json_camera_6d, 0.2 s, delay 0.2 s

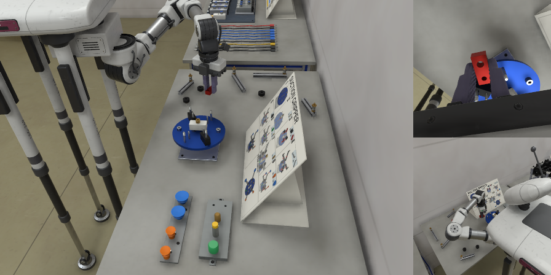R 15 -179 1235, 5 77 64, 85 30 -44, 20. Base. Camera 820, -5 -77 -63
{"arm": {"position": [0.015, -0.179, 1.235], "rotation": [0.528, -0.566, 0.633, 0.847, 0.303, -0.436], "gripper": 0.020}, "base": [0.000, 0.000, 0.000]}

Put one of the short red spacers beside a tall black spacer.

{"arm": {"position": [0.008, -0.125, 1.184], "rotation": [0.606, -0.531, 0.592, 0.794, 0.354, -0.494], "gripper": 0.000}, "base": [0.000, 0.000, 0.000]}
